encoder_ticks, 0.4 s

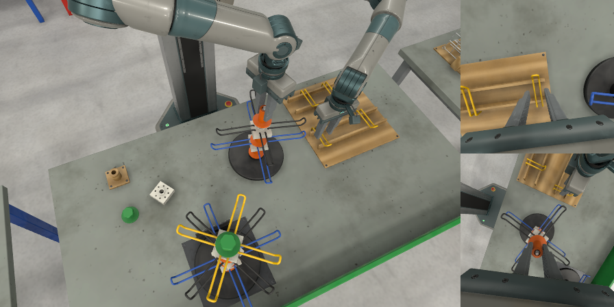R joints 120 8 -116 98 -62 67 153, 555 30 257, 1 0 -100, 97 25 0, 24. L joints 84 47 -100 103 -98 77 57, 592 276 52, 0 0 -100, 0 -100 0, 38. Torso joints 723. Base. Camera 975 -267 944, -43 20 -88, 40 92 1
3414,2143,724,3165,1345,2813,3785,24,3002,2585,913,3221,937,2924,2695,38,723,0,0,2048

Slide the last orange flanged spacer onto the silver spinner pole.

3390,2137,703,3179,1314,2779,3804,14,3002,2585,913,3221,937,2924,2696,38,723,0,0,2048
